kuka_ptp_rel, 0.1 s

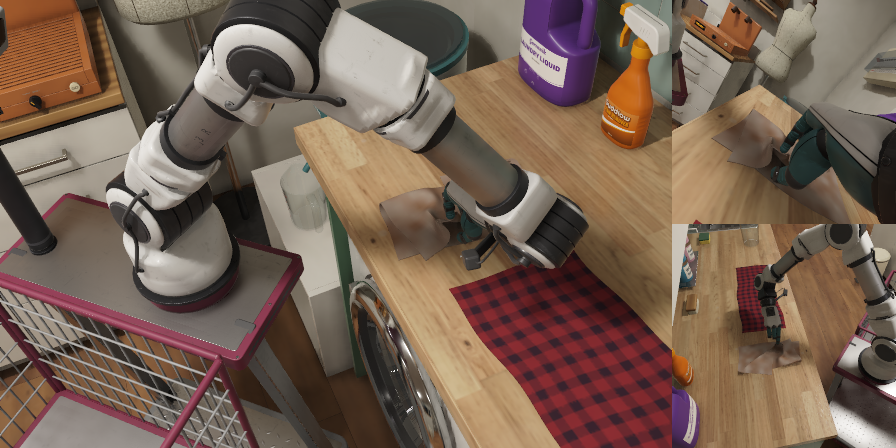R joints 100 36 20 107 34 80 -144, 435 -502 947, 26 26 -93, 66 65 37, 13, tips 15 27 124, 15 67 125, 6 44 71, -10 41 66. Camera -238 -686 1668, 61 35 -71, 40 -91 -11

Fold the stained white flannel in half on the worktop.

PTP_REL {A1 -0.27, A2 -0.77, A3 -0.21, A4 -0.42, A5 -0.55, A6 -0.11, A7 0.71}
GRIP(19.4)
SET_thumb({thumb_x -0.1, thumb_y -3.1, thumb_z -0.1})
SET_index({index_x 0.1, index_y 2.7, index_z 0.1})
